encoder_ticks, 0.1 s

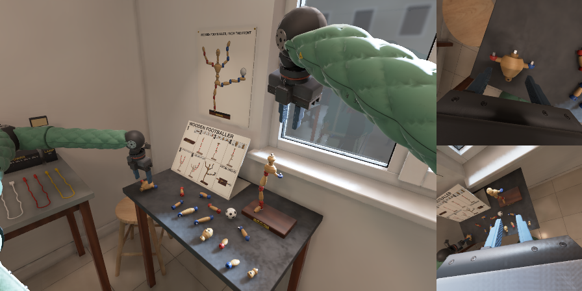R joints 117 47 -80 106 -80 93 -110, 726 -174 475, 39 16 -91, -8 -98 -20, 29. L joints 95 80 -97 123 85 -85 58, 620 467 61, 10 3 -99, 27 -96 0, 73. Torso joints 472. Camera 216 -413 630, 66 63 -39, 70 -72 2
3379,2583,1135,3256,1141,3108,791,29,3133,2961,946,3444,3010,1085,2712,73,472

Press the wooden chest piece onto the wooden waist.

3379,2583,1135,3256,1141,3108,791,29,3132,2958,947,3445,3010,1084,2715,73,472
